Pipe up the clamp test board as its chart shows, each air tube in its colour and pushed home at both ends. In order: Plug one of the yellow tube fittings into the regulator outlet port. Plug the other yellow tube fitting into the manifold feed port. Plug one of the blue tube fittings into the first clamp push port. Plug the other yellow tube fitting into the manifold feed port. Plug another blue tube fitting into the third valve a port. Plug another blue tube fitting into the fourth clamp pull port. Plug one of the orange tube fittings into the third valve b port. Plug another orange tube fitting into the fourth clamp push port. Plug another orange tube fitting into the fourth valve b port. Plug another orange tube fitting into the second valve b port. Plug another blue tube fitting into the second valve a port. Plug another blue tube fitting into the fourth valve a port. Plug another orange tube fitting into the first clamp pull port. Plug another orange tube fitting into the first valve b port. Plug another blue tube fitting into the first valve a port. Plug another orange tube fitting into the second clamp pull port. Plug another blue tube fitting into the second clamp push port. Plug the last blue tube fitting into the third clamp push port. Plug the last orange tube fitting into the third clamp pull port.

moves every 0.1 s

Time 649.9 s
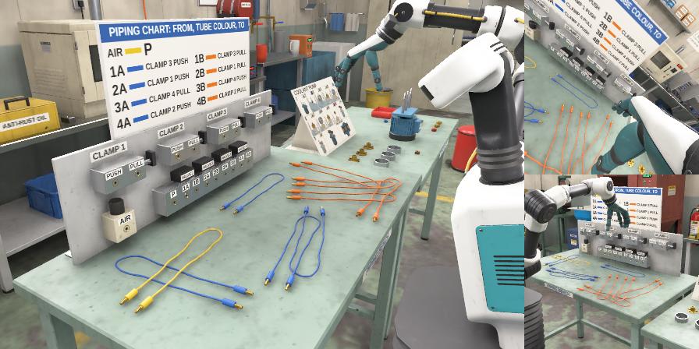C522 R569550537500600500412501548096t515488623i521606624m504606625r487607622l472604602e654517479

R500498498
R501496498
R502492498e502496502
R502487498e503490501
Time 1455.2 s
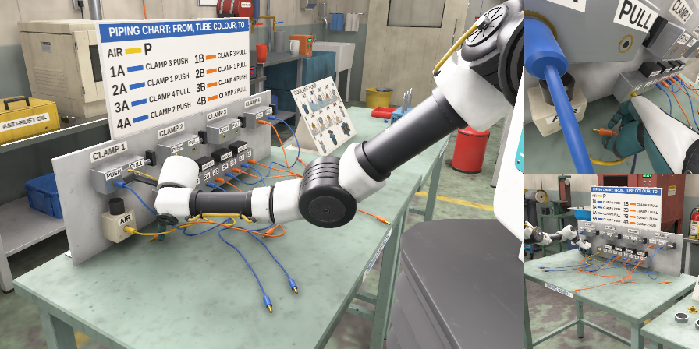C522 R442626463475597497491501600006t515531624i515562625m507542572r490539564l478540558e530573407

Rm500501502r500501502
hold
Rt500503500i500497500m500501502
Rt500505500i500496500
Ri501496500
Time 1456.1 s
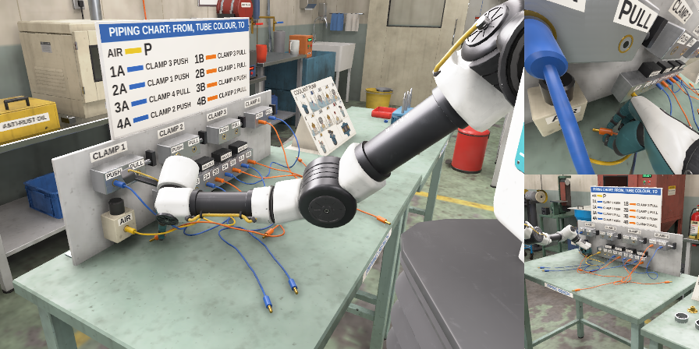C522 R442626463475597497491501600001t515535624i516558625m507543574r490540565l479540559e530573407

Rt501513496i502489496m500500497l501500497
Rt501514496i502488496m500500497r500500497
Rm500500497r500500497l501501498
Rm500500497l500500498
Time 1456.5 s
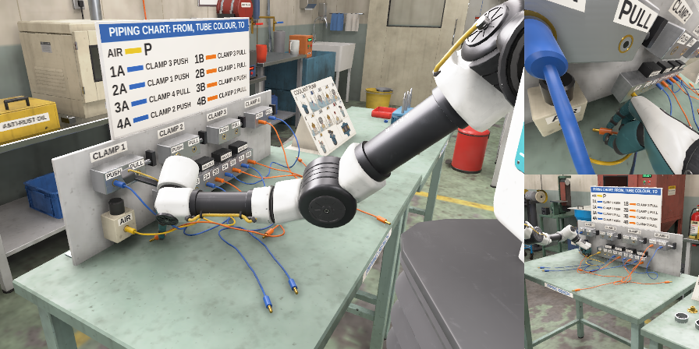C522 R442626463475597497491501600000t515537624i516558625m507543570r491540561l479540555e530573407

Rt502512496m500500497r500500497l500500498
Ri502487495m500500497l500500498
Rm500500497r500501497l500501498
hold
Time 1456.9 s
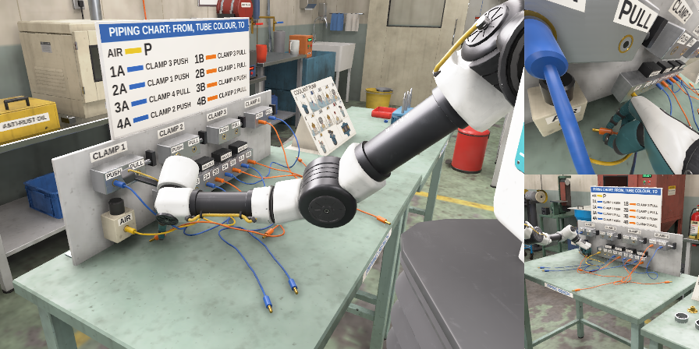C522 R442626463475597497491501600000t515536624i517558625m507543567r491540559l479540553e530573407

Ri501488496m500500497l500501498
Rt502513495r499501499
hold
Rm500501499r499501499l500501499
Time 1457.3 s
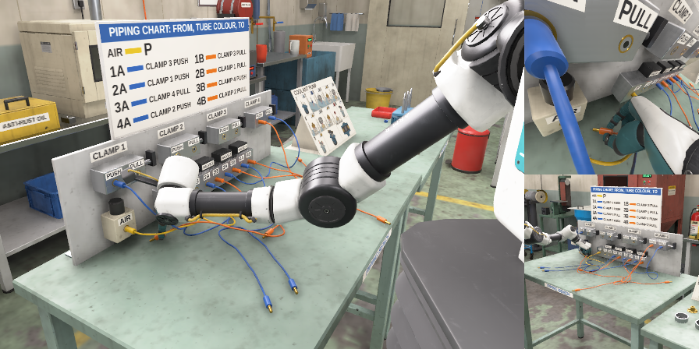C522 R442626463475597497491501600000t515536624i516558625m507544564r490542557l478541551e530573407

hold
Rt501508498i501493498
Rt500501500i500499500m500499500l500499500
Rt500498500i500502500r500500501
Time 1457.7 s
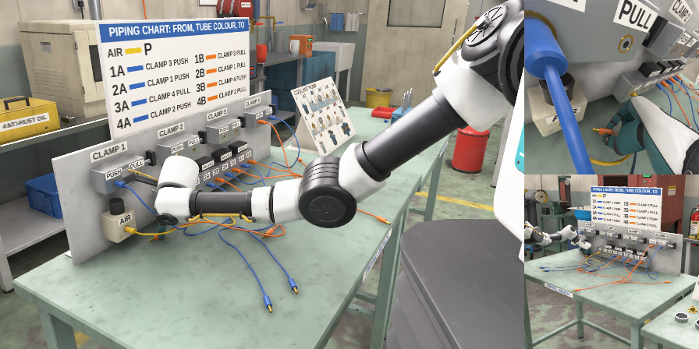C522 R442626463475597497491501600001t515535624i516559626m507544563r490542556l478542551e530573407

Rt500497500i500503500
hold
hold
Rt500499500m500499503r500499503l501499502
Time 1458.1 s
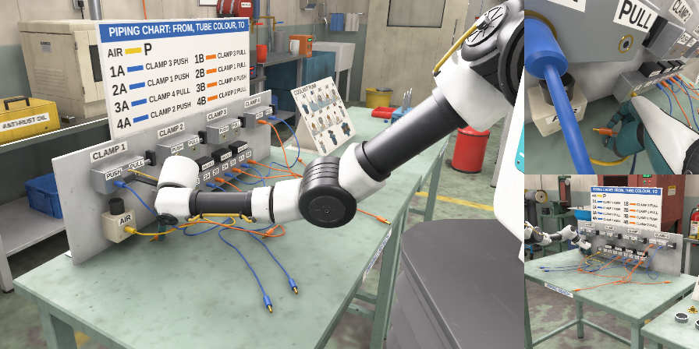C522 R442626463475597497491501600005t515533624i516561626m507543563r490542557l478541551e530573407

Rt500499500m500500506r500497504l501499505
Rr500499506l501499504
R501499499m499500503
Rm499501504r500501503l500500502
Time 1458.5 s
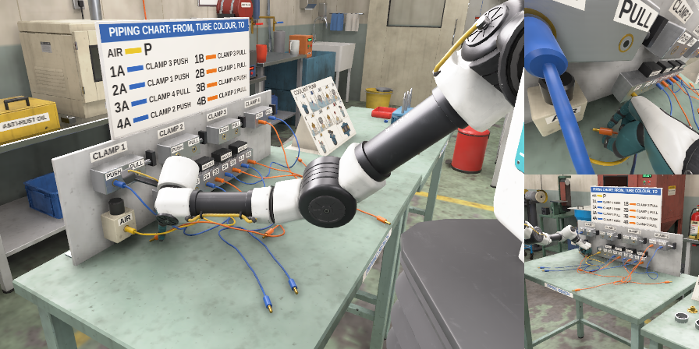C522 R442626463475597497491501600005t515532624i516562626m507543569r490540563l479540555e530573407

Rr500500502
Rm500501504r500500502l500500502
Rr500500502l500500502
Rm500500502
Rt500504500i500496500l501499502
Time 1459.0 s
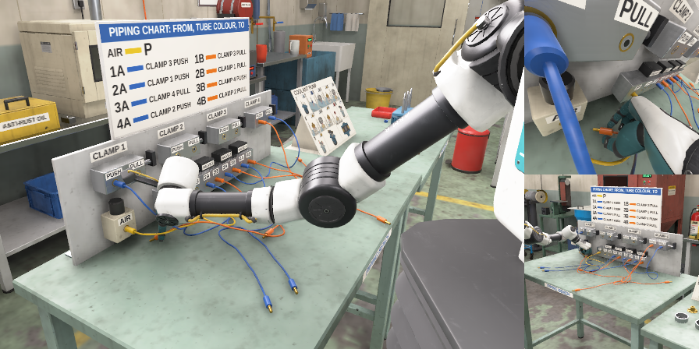C522 R442626463475597497491501600006t515532624i516562626m506544574r490540566l478540558e530573407

Rt500505500i500494500
Rt500505500i500494500
Rt500501499i500497499
Rt501506498i502493497m500500499r500500499l500500499
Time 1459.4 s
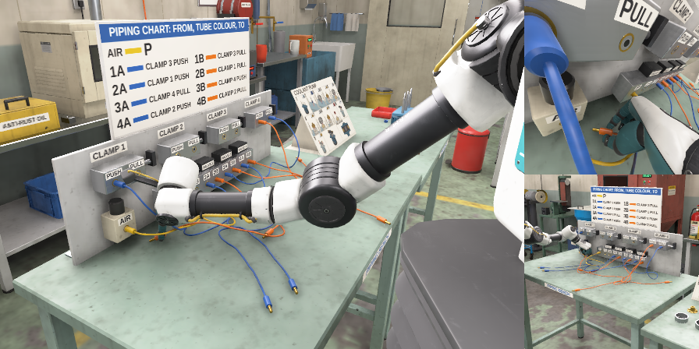C522 R442626463475597497491501600002t515534625i516558626m506544574r490540566l479539560e530573407

Rt501511496i502489495m500500497r500500497l500500498
Rt501514495i502487495l501500497
Ri501488496m500500497r500500497
Rm500500497r500500497l501501497
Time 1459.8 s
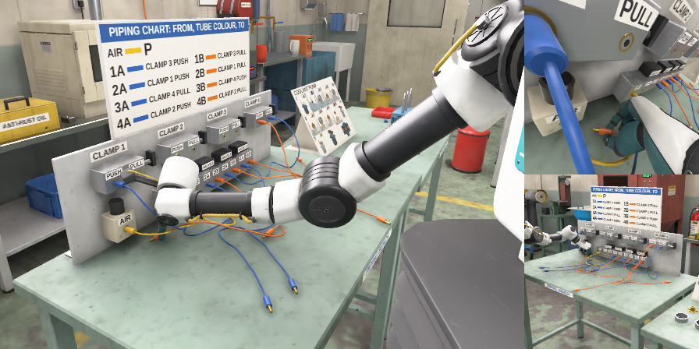C522 R442627463475597497491501600000t515535624i516557625m506544571r490540563l480539557e530573407

Ri502488496m500500497r500500497
Rt502512496m500500497r500500497l500500498
Rm500500497r500500497l500500498
hold
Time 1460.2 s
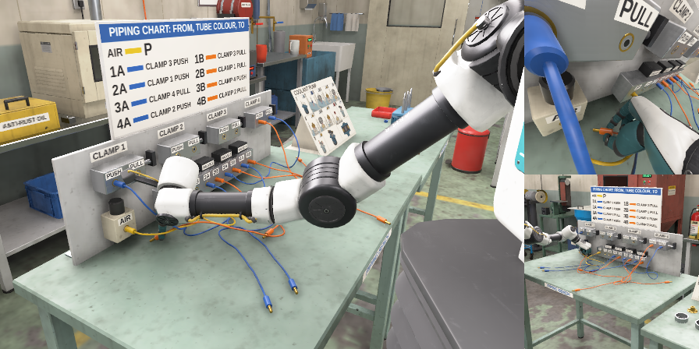C522 R442627463475597497491501600000t515536624i516558626m506544567r490540559l479539554e530573407

Rm500500497r500501497l500501498
hold
hold
R502496499m500501497r500501499l500501499
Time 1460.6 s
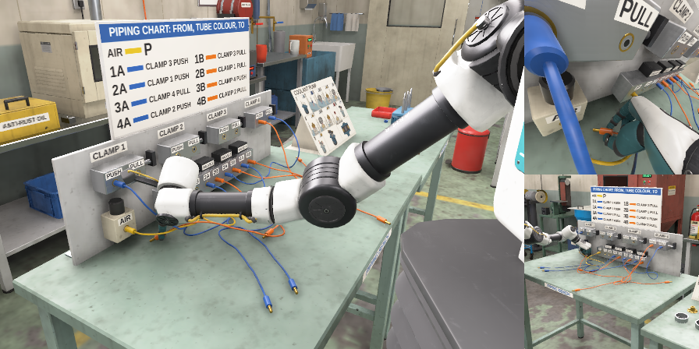C522 R442626463475597497491501600000t515536624i516558626m506544565r490541557l479540552e530573407

R502494500
R503490501
R504486501r499501499l500501499
R506482502498504502500
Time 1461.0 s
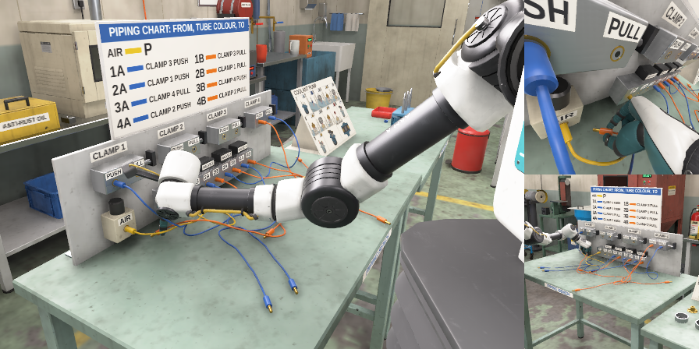C522 R443624464475597497491501600001t515536624i516558626m506545562r490542557l478541551e532573408

R507479502495508505500
R507479502493511506500
R507481501493511507500
R506483500493512507500
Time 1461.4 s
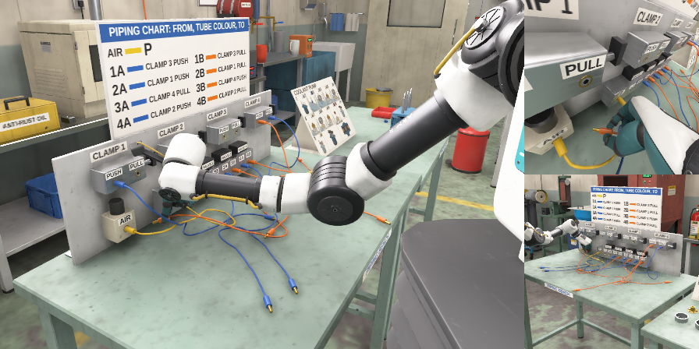C522 R445615465465594493506510599001t515536624i516558626m506545562r490542556l478542551e535574412

R506484499493512507500
R506485499492512507500
R506486498492512507500
R505486498493512507500
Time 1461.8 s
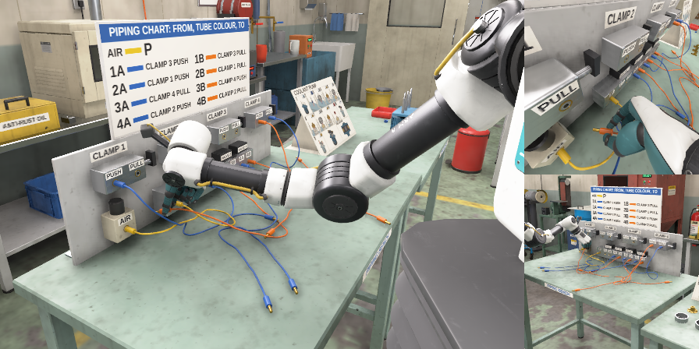C522 R447610465454588490522522595001t515536624i516558626m506545562r490542556l478542551e537574414

R505486498493512507500
R504486497493511507500
R504486497493511507500
R504486496493512507500
